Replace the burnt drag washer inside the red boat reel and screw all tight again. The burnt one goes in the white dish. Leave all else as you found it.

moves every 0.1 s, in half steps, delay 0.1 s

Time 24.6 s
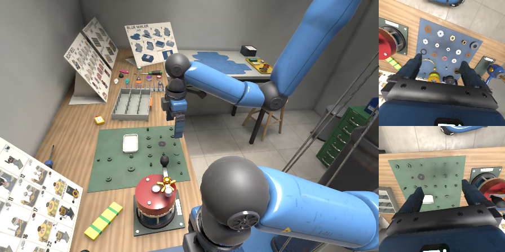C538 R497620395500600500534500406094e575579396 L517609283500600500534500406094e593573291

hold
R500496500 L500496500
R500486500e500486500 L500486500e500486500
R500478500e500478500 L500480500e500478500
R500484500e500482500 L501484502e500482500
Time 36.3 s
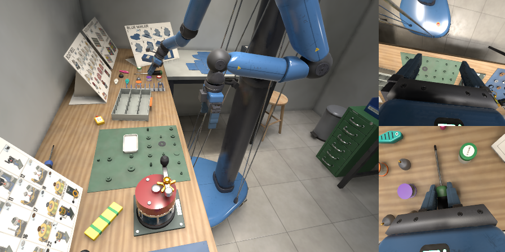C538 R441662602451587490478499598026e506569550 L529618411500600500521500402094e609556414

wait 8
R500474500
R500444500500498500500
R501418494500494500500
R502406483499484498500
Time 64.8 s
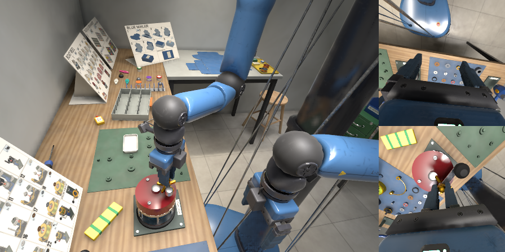C538 R495624341500600500538500592019e541577405 L551618309500600500521500402094e631556312

R499498498500424500500
R499498498500452500500
R499498498500476500500
hold
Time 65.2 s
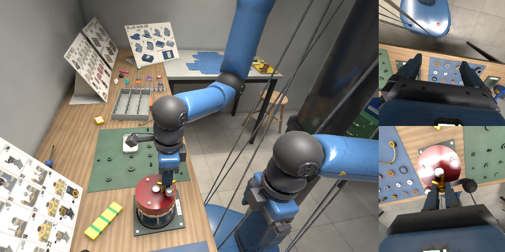C538 R495624341500600500479500598019e541577405 L551618309500600500521500402094e631556312

hold
R499500498500500500514
R499500498500500500507
hold
R500500500
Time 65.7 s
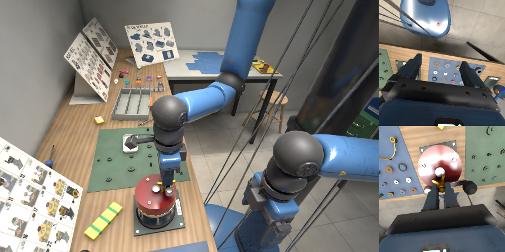C538 R495624340500600500477500597025e541577405 L551618309500600500521500402094e631556312

hold
hold
R503498500500504500500
R500492500500516500500
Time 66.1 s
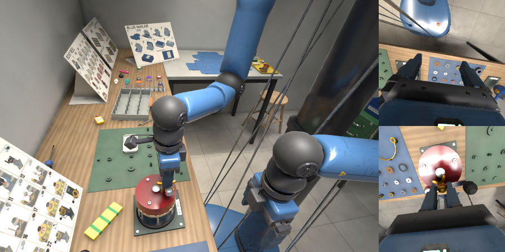C538 R495624340500600500477500597026e541577405 L551618309500600500521500402094e631556312

R500486500500534500500
R500488500500566500500
R500496500500594500500
R500500500500606500500
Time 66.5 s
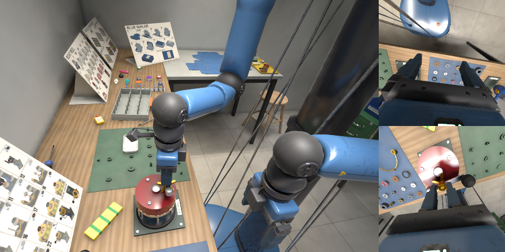C538 R495622340500600500506500600026e541577404 L551618309500600500521500402094e631556312

R500500500500608500500
R500500500500608500500
R500500500500608500500
R500500500500608500500
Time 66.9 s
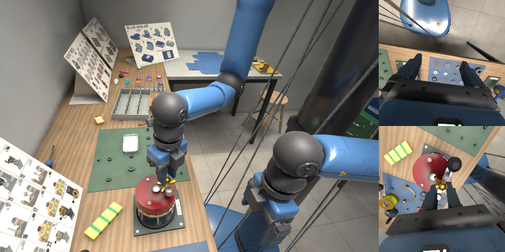C538 R495622340500600500583500556026e541577404 L551618309500600500521500402094e631556312

R500500500500608500500
R500500500500608500500
R500500500500610500500
R500500500500610500500
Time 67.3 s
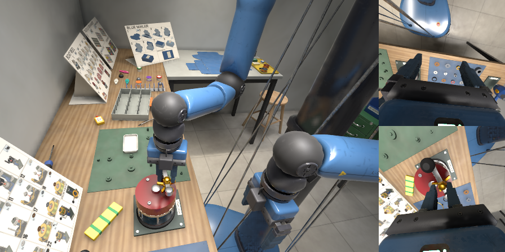C538 R495622340500600500599500487026e541577404 L551618309500600500521500402094e631556312

R500498500500608500500
R500498500500608500500
R500500500500608500500
R500500500500608500500
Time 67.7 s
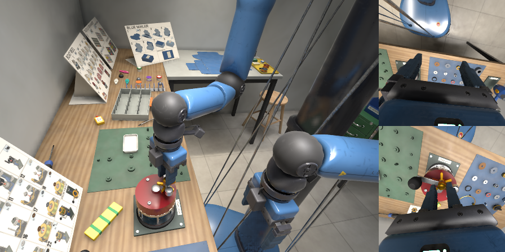C538 R495622340500600500557500418026e541577404 L551618309500600500521500402094e631556312

R500500500500608500500
R500500500500608500500
R500500500500608500500
R500498500500608500500
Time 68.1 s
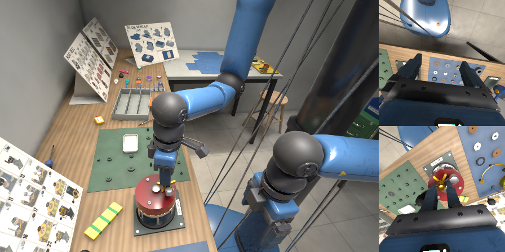C538 R495622340500600500479500402026e541577404 L551618309500600500521500402094e631556312

R500498500500608500500
R500500500500608500500
R501500502500608500500
R501500502500608500500
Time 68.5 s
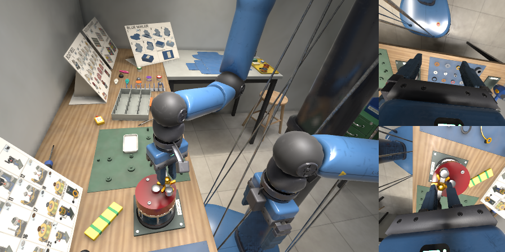C538 R495622340500600500414500449026e541577404 L551618309500600500521500402094e631556312

R500500500500604500500
R500508500500578500500
R500514500500548500500
R500510500500522500500
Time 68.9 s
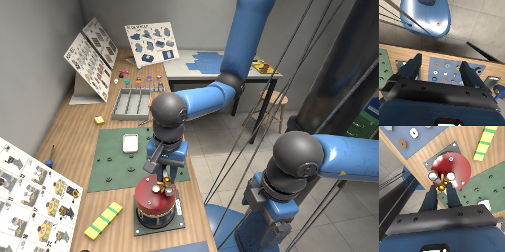C538 R495622340501600500402501520026e541577405 L551618309500600500521500402094e631556312

hold
hold
R500498500500500500474
hold
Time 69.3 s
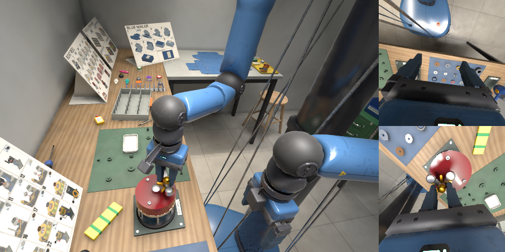C538 R495624340501600500404501530026e541577405 L551618309500600500521500402094e631556312

R500500500
hold
R498500501501498502500
R500500500501484502500
